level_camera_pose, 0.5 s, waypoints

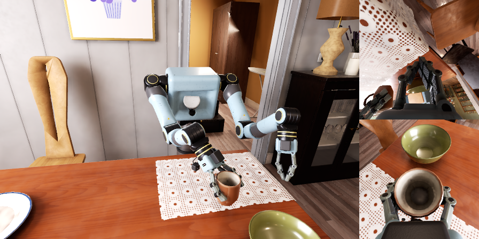R 174 448 467, 53 65 -55, -72 0 -70, 76. L 398 460 560, -6 89 -45, 82 -21 -53, 0. Camera 527, 1 38 92, 100 -2 0
R544612367553565445428500430076 L599615390494589455582479447000

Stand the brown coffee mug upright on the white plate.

R513611363540566436415500447045 L599615390494589455582478447000
